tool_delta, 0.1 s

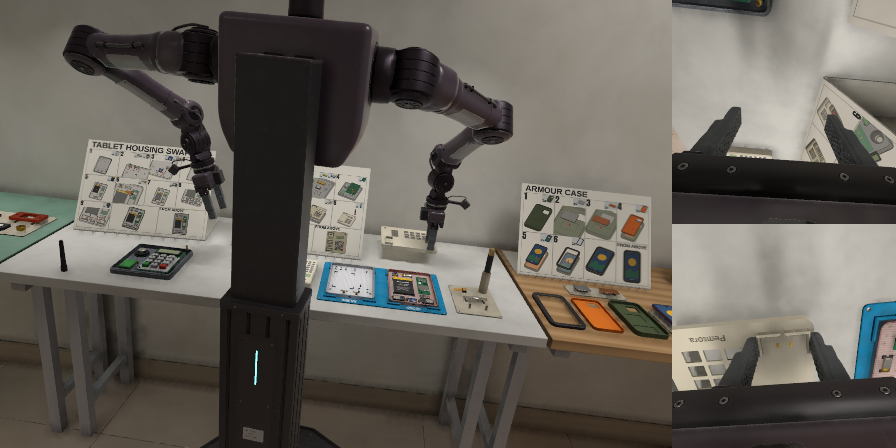R 357 554 1413, 0 100 0, -9 0 -100, 53. L -309 478 1335, 31 95 -2, 7 0 100, 88. Base. Camera 1400, 3 34 94, 100 -9 0

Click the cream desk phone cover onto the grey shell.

R501510474500500502490 L500500500 B500500500
